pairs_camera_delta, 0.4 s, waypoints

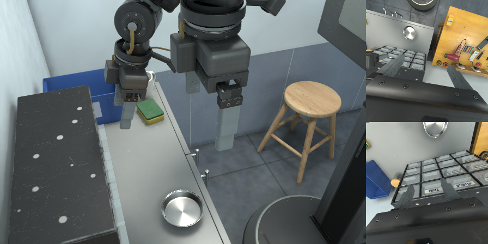R -127 -22 725, -25 77 59, 30 64 -71, 67. L 32 -16 466, 0 74 67, 30 64 -71, 110. Camera 782, 0 -74 -67

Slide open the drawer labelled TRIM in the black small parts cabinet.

R: position x=-26 y=+45 z=+11 rotation rx=-0.5 ry=-1.0 rz=+1.1 | L: position x=+0 y=-1 z=+0
